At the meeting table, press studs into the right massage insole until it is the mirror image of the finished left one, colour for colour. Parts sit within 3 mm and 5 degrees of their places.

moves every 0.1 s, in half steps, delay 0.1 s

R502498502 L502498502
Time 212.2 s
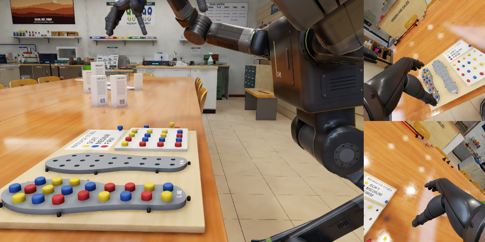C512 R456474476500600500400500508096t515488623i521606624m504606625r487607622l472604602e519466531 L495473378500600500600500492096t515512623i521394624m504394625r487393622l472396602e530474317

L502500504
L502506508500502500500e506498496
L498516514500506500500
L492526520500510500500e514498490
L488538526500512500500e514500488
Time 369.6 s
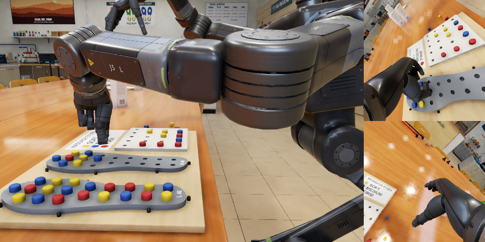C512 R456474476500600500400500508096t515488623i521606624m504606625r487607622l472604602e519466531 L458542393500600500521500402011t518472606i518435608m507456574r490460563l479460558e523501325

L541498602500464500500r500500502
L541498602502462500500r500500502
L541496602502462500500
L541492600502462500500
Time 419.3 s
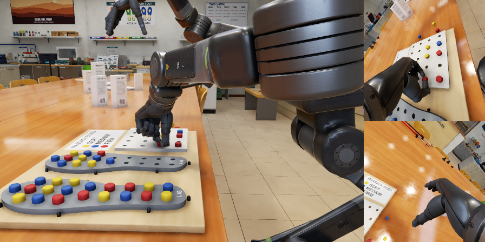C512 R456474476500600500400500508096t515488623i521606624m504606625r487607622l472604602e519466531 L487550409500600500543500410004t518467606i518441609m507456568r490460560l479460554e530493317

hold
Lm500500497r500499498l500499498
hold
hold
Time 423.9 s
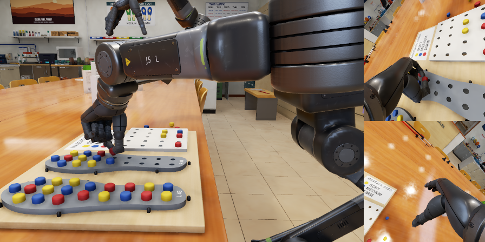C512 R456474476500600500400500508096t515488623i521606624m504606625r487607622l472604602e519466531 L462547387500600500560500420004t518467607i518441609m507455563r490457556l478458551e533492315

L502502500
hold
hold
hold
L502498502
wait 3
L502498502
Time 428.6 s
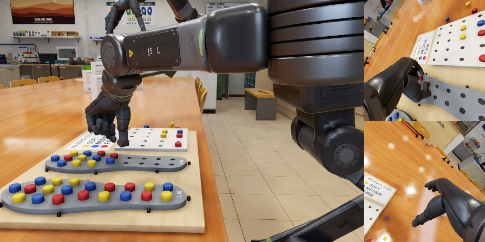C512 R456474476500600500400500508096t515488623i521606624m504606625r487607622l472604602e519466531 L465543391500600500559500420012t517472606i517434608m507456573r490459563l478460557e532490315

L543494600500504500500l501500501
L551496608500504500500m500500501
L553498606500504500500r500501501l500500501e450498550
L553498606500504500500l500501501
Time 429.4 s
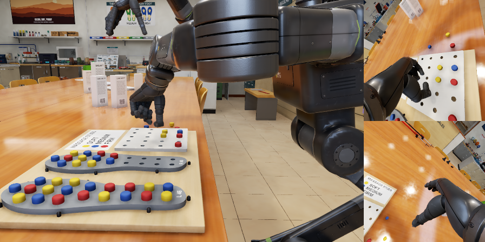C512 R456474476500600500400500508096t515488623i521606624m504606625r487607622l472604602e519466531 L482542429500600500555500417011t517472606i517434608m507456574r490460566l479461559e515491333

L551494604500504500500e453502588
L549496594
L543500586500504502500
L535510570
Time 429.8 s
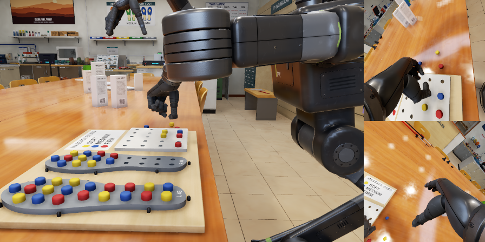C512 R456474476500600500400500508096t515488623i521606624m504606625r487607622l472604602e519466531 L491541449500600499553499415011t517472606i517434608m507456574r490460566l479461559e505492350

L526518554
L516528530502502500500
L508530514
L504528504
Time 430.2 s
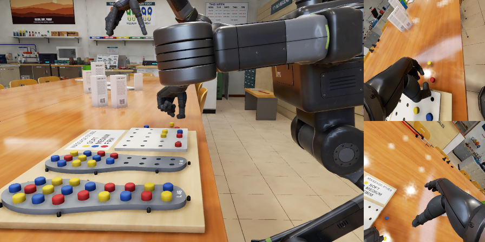C512 R456474477500600500400500508096t515488623i521606624m504606625r487607622l472604602e519466531 L496544461500600499552499415011t517472606i517434608m507456574r490460566l479461559e502495361

L504520502e500508504
L504514500
L502508500
hold
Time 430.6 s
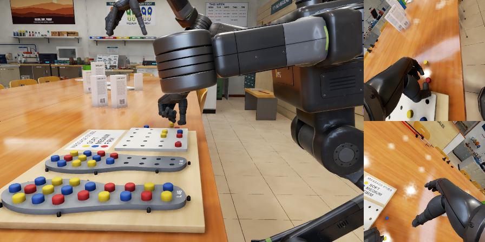C512 R456474476500600500400500508096t515488623i521606624m504606625r487607622l472604602e519466531 L497549462500600500552500414011t517472606i517434608m507456574r490460566l479461559e502498362

hold
L500500500
hold
hold
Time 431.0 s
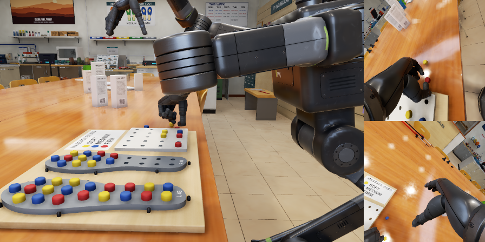C512 R456474476500600500400500508096t515488623i521606624m504606625r487607622l472604602e519466531 L497550462500600500552500414011t517472606i517434608m507456574r490460566l479461559e502498362

L502498500
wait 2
L504502500
L504506500
L504510500
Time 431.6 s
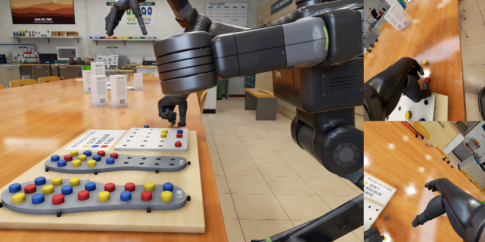C512 R456474476500600500400500508096t515488623i521606624m504606625r487607622l472604602e519466531 L497551462500600500552500414011t517472606i517434608m507456574r490460566l479461559e502498362

L504512498
L504512498
L502510498
L502512498
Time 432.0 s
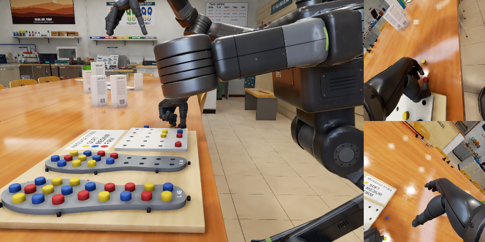C512 R456474476500600500400500508096t515488623i521606624m504606625r487607622l472604602e519466531 L497552462500600500551500414011t517472606i517434608m507456574r490460566l479461559e502500362

hold
hold
Lt501500500
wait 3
L502504498
L502498498t501500500
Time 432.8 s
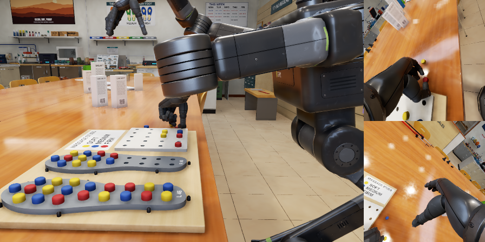C512 R456474476500600500400500508096t515488623i521606624m504606625r487607622l472604602e519466531 L497552462500600499551499414011t517472606i517434608m507456574r490460566l479461559e502499363

L502492498
L502486498502498502500t501500500
L502486498502488502500
L504490500500474500500
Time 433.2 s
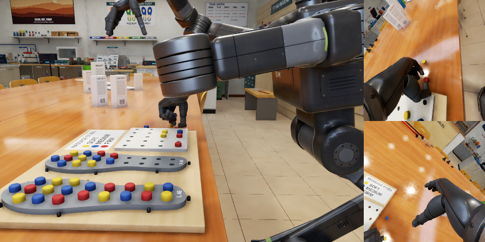C512 R456474476500600500400500508096t515488623i521606624m504606625r487607622l472604602e519466531 L497551462500600500552500415011t518472606i517434608m507456574r490460566l479461559e502499362

L504496498500464500500
L502496498500460500500t499500500
L502496498500458500500e496506526
L502496498500458500500
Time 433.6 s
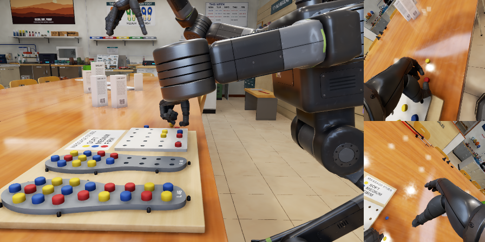C512 R456474477500600500400500508096t515488623i521606624m504606625r487607622l472604602e519466531 L497550462500600500571500429011t518472606i517434608m507456574r490460566l479461559e502501365

L504498498500460502500
L504500498500464502500
L502500498500474500500
L502502498500484500500
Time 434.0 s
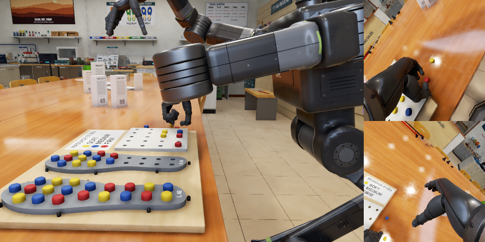C512 R456474477500600500400500508096t515488623i521606624m504606625r487607622l472604602e519466531 L498550461500600500586500450011t517472606i517434608m507456574r490460566l479461559e501503371

L500502500
L502502500498498500500
hold
hold
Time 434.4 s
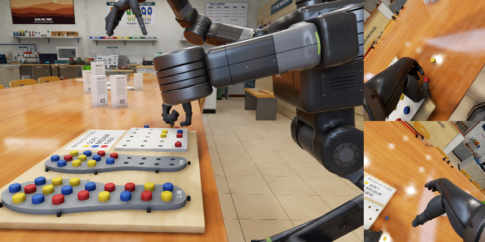C512 R456474477500600500400500508096t515488623i521606624m504606625r487607622l472604602e519466531 L497551462500600500589500454011t517472606i517434608m507456574r490460566l479461559e501504372

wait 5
L500498498
hold
hold
L502498498
hold
hold
L502500498
L502504498
L502508498
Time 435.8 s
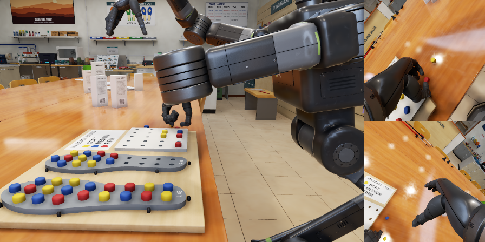C512 R456474477500600500400500508096t515488623i521606624m504606625r487607622l472604602e519466531 L497551461500600499589500454011t517472606i517434608m507456574r490460566l479461559e501504372

L500510498
L500508498
L502506500
L502504500
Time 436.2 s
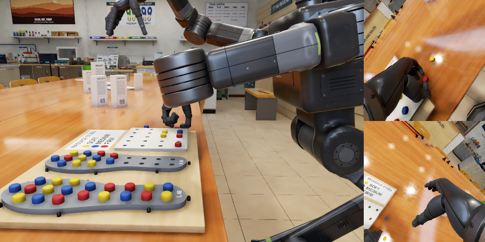C512 R456474477500600500400500508096t515488623i521606624m504606625r487607622l472604602e519466531 L497553461500600499589499454011t517472606i517434608m507456574r490460566l479461559e502505372

L502502498
hold
hold
hold
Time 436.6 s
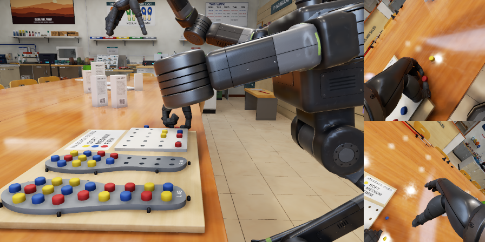C512 R456474477500600500400500508096t515488623i521606624m504606625r487607622l472604602e519466531 L497554461500600499589500454011t517472606i517434608m507456574r490460566l479461559e502505372

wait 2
L502498500t501495500i501506500
L504498502
Lt500496500i501506499
hold
Lt500501499m500500499
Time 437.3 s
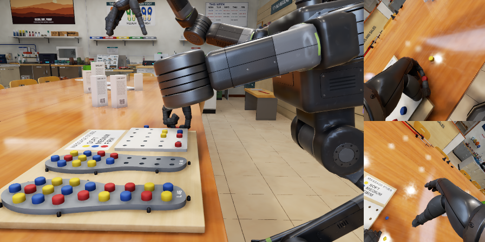C512 R456474477500600500400500508096t515488623i521606624m504606625r487607622l472604602e519466531 L497554461500600499589500454005t518468607i518439608m507456574r490460566l479461559e502505373

Lt500498498i500504498m500500497r500500497l500499498
Lt501497498i501505498l501500497
Lt501495498i501505498m500500497r500500497l501499497
Lt500495498i501506498m500500497r500500497l501499498
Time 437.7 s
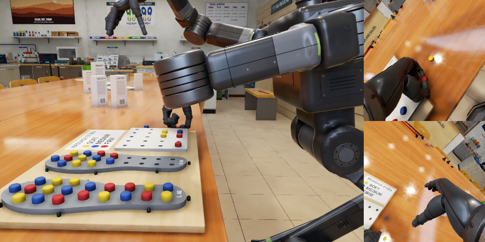C512 R456474477500600500400500508096t515488623i521606624m504606625r487607622l472604602e519466531 L497554461500600499589500454005t518468606i518440608m507456572r490460564l479461558e502505373

Lm500500497r500500497l501500498
Lm500500497r500500497l500500498
Li501507497m500500497r500500497l500500498
hold
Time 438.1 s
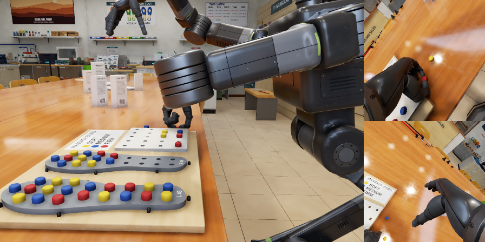C512 R456474477500600500400500508096t515488623i521606624m504606625r487607622l472604602e519466531 L497554461500600499589500454004t518467606i518440609m507456568r490460561l479460555e502505373

Lm500500497r500499497l500499498
hold
hold
L500496498t500494497i502508495m500499498r500499499l500499499
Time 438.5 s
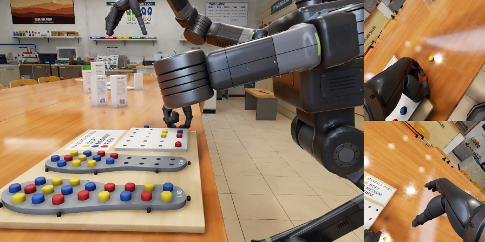C512 R456474477500600500400500508096t515488623i521606624m504606625r487607622l472604602e519466531 L497554461500600499589500454004t518467606i518440609m507456565r490459557l479459552e502505373

L500494498i502509495
L500486498t500493497r500498499e498488498
L502480498
L502472498
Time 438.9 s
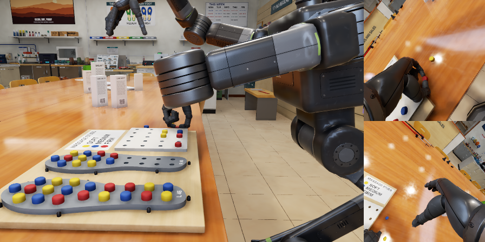C512 R456474477500600500400500508096t515488623i521606624m504606625r487607622l472604602e519466531 L497553461500600499589499454004t518467606i518440609m507455563r490458556l478458551e502505372

L502466498
L500456494
L498452488
L490460464500504500500
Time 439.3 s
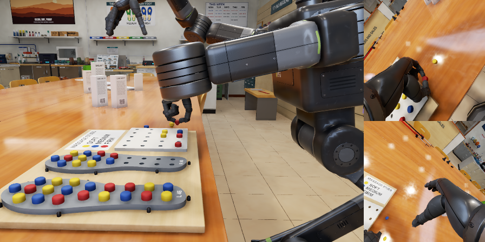C512 R456474477500600500400500508096t515488623i521606624m504606625r487607622l472604602e519466531 L497547461500600499589500454004t518467606i518440609m507455563r490457556l478458551e501501372

L481474438500510500500e509478424
L475486416500516500500
L473492406500520500500
L473496406500522500500
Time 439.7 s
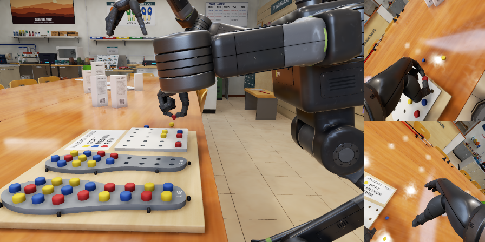C512 R456474477500600500400500508096t515488623i521606624m504606625r487607622l472604602e519466531 L494541451500600499586500449004t518467606i518440609m507455563r490457556l478458551e502497360

L471498408500522500500e551486388
L471498408500522500500
L469498404500522500500
L469502402502522500500
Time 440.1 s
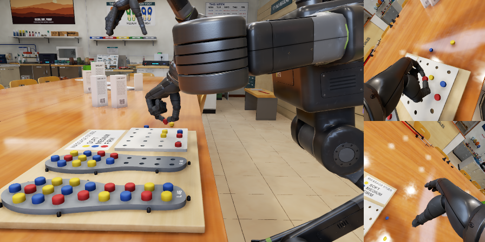C512 R456474476500600500400500508096t515488623i521606624m504606625r487607622l472604602e519466531 L488541433500600499578500437004t518467606i518440609m507455563r490457556l478458551e512495338

L467500400502522500500
L467498402500522500500
L469496406500520500500
L469496406500522500500
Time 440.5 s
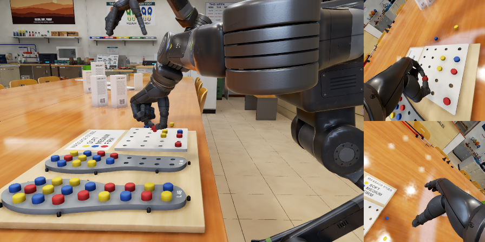C512 R456474476500600500400500508096t515488623i521606624m504606625r487607622l472604602e519466531 L482541414500600500568500426004t518467606i518440609m507455563r490457556l478458551e525493322

L471498406500522500500
L471496406498522500500
L473496412498522500500e534490474
L477500424500522500500
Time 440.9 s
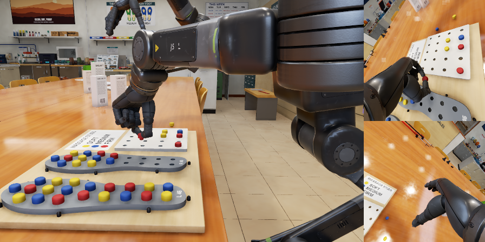C512 R456474476500600500400500508096t515488623i521606624m504606625r487607622l472604602e519466531 L476541395500600500557500418004t518467606i518440609m507455563r490457556l478458551e536491313

L481504438500522500500
L486504454500522500500
L490506466498522500500
L496512482498522500500
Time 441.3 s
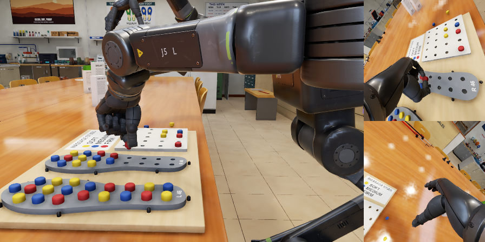C512 R456474476500600500400500508096t515488623i521606624m504606625r487607622l472604602e519466531 L471542382500600500544500410004t518467606i518441609m507455563r490457556l478458551e539491310

L498514494498522500500
L502512502500520500500
L502506502500516500500
L504504502
